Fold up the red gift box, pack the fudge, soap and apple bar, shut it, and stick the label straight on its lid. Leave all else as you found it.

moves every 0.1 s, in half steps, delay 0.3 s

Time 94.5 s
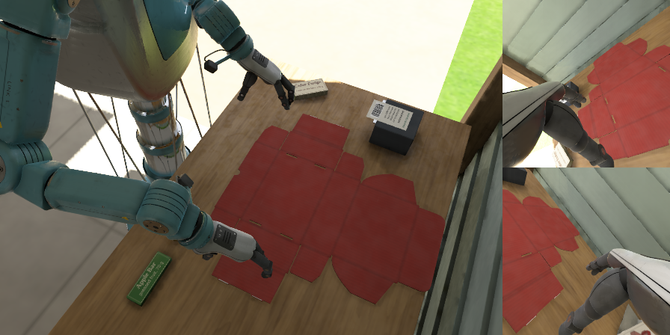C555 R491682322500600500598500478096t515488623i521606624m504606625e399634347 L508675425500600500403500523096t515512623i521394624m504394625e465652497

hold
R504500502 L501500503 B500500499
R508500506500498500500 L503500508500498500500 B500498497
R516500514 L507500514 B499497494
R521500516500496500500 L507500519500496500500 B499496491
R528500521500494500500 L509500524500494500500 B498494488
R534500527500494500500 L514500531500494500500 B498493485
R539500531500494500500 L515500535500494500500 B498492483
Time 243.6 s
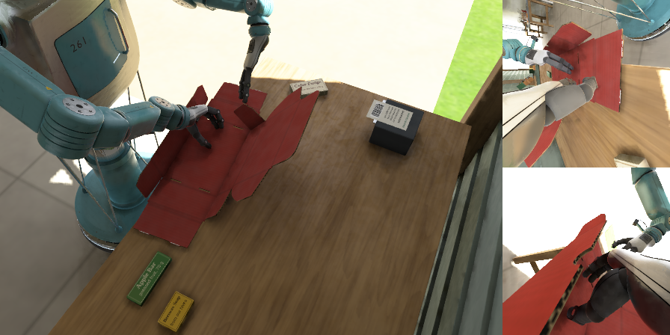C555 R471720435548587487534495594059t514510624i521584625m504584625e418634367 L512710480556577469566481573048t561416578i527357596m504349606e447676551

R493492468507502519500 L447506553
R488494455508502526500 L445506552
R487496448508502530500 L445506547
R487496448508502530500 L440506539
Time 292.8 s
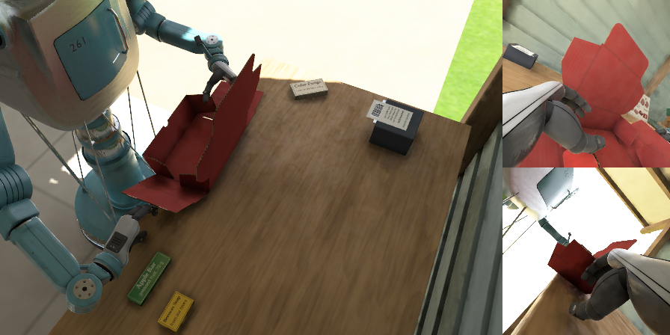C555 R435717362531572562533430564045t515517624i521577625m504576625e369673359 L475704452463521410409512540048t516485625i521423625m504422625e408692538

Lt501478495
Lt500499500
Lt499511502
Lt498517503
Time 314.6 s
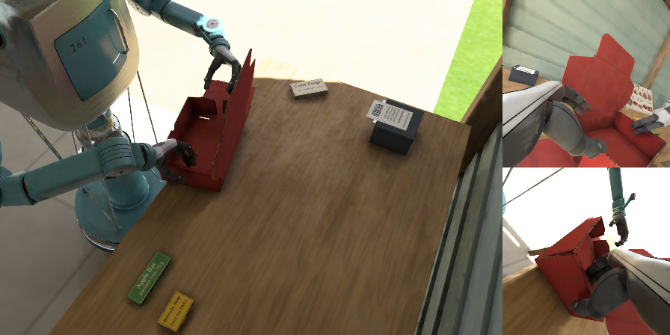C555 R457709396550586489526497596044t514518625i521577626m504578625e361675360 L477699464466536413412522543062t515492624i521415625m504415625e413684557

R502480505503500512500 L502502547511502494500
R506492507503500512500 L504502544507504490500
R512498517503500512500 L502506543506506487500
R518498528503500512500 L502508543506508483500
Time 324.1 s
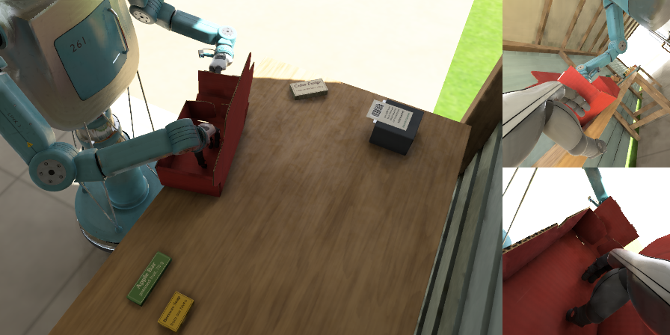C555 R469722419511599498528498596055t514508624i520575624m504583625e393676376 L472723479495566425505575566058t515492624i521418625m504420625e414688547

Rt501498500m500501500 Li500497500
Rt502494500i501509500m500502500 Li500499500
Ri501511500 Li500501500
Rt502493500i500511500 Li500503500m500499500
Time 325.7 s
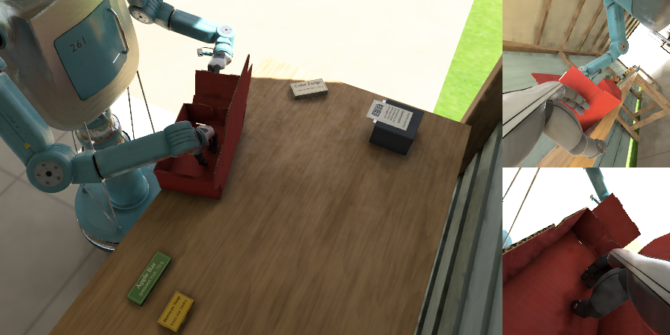C555 R469722417511599499528498596037t514521624i521576626m504570625e392676375 L471720477495566425505575566063t515492624i521414626m504414625e414688548

Rt504532488i499473493m501489496 Lm500499501
Rt503524491i499479494m500493497
Rt498481506i500511504m500508503 Lm500499501
R498510495i501516505 L501500498m500498500
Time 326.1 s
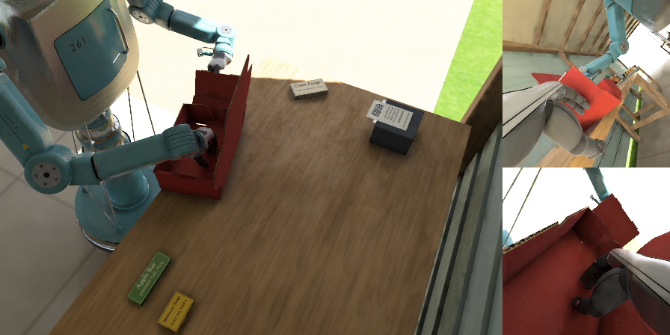C555 R468722416511599499528497596021t515532622i521570625m504565624e391676374 L471720477494566425505575566062t515492624i521414626m504416624e414688548

Ri501519505m500509503 L498500486
Rt499485503i502519504 L495500473502500501500
Rt500486502i501517503 L494498471504502500500
Rt500486502i501516503 L496496476505502498500
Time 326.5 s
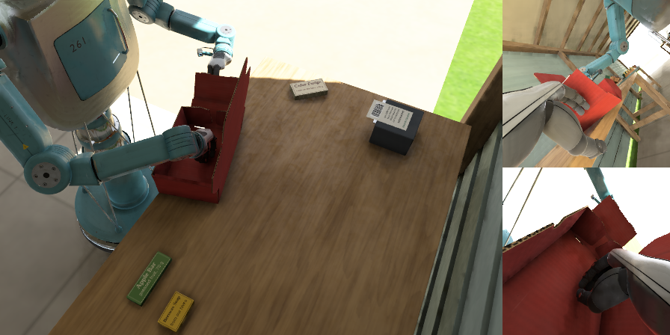C555 R468723415511599499528498596010t516538622i520559623m504566625e391676374 L471720476494566425505575566062t515492624i521414626m504415625e414688548

Rt500488502i501516502 L503490479507504499500
Rt501490502i501515502 L508484482509506500500m499499500
Ri501514501 L513480482509506500500
Rt501492501 L515480481509506500500
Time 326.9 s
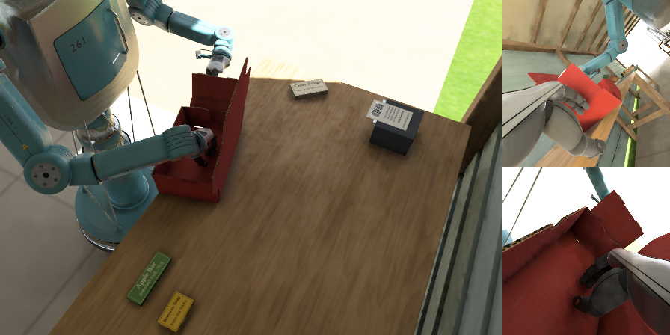C555 R468722415511599499528498596027t515527624i521567625m504569625e391676374 L470719471494568427506574567062t515492624i521414626m504415625e413689546

Ri501508501 L514480480507508499500
Ri500504501 L514482480505508498500
Rt501493501i500503501 L509490486504506500500
Ri500502500 L504498495502502501500
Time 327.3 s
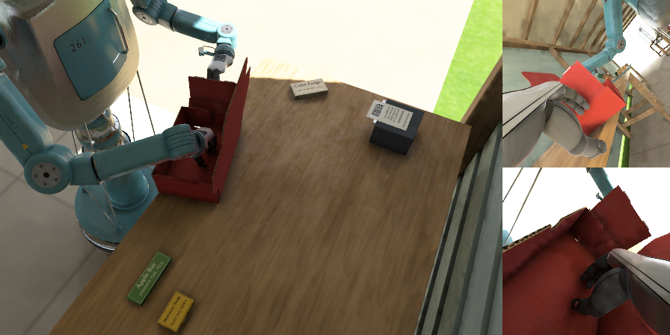C555 R468722415511599499528498596034t515523625i522576626m504569625e391676374 L472716468491572431509569572062t515492624i521414626m504415625e418689546

Rt501495501i500501500 Lm501499501
Ri500500499
Ri500498500
Rt501496500i500497500
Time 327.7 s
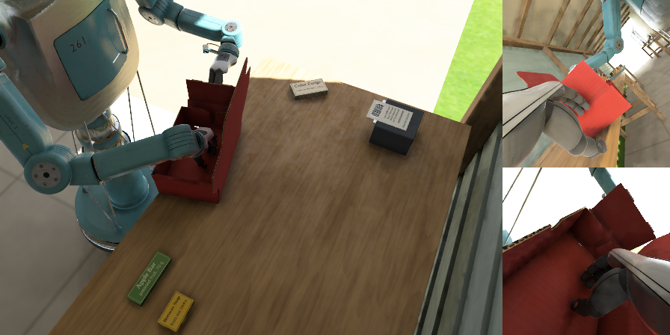C555 R468722415511599499527497596035t515522625i521575627m504569625e391676374 L473713465489574434513567573062t515492624i521415626m503415625e423688546

Rt501497500i500496500 Lm500499500
R496518494504500502500i500495500
R494516493512500499500t502499500i500495499 Lm500499499
R496514494519500498500i500495499
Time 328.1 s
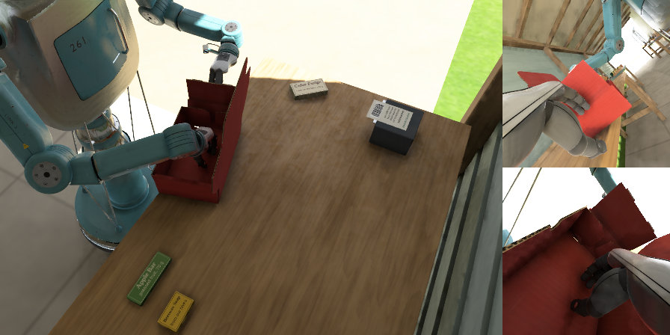C555 R468722416511599499528498596035t515522625i521575626m504569625e391676374 L474713465489574434513567573062t515492624i521415626m504415626e423688545

R497512497523500497500t502499501
R496512498521500497500t502500501
Rt502501501i499500500
R497516501
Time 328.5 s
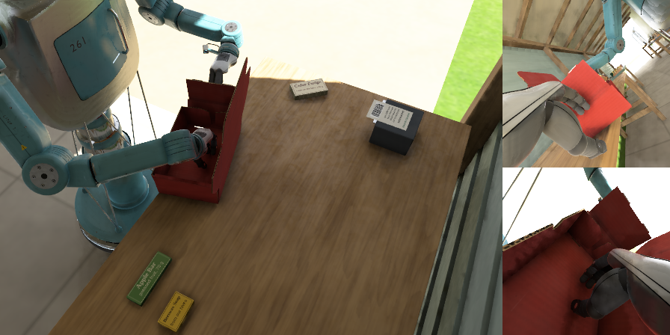C555 R468722415512599506527491596032t514522624i521570625m504569625e390677374 L473713465489574434513567573062t515492624i521415626m504415625e422688545

Rt502502501
Rt502503501
R497518501t501506500i501496500m500495500
R496518498t500508499
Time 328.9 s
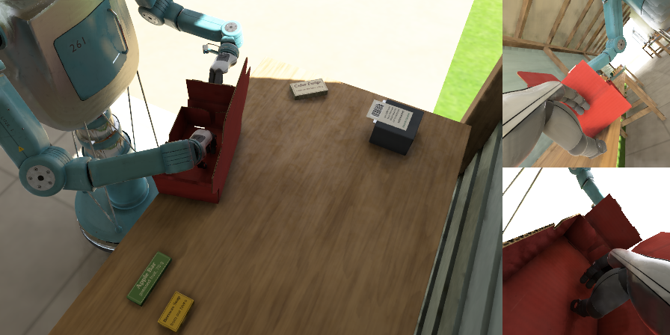C555 R468721415514598514527483595033t515521625i520569625m504569625e388677374 L473713465489574434513567573062t515492624i521415626m504414625e422688545

R495520497t500509499i500495500m500495500
R495520497i500495500m500495500 Li500499499
R496520498i500495500m500495500 Lm500499501
R498520499t501505500i500495500m500495500 L503500499i500499500
R498520499t501505500i500495500m500495500
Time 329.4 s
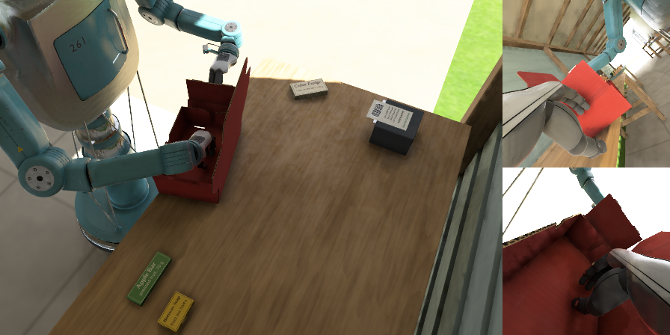C555 R468721414514598514527483595023t514526625i521564625m504564625e388677373 L473713465489574434513567573062t515492624i521415626m504414625e422688545

Ri500495500m500495500
Rt500505500i500495500m500495500
Rt500505500i500495500m500494500
Rt500506500i500495500m500495500
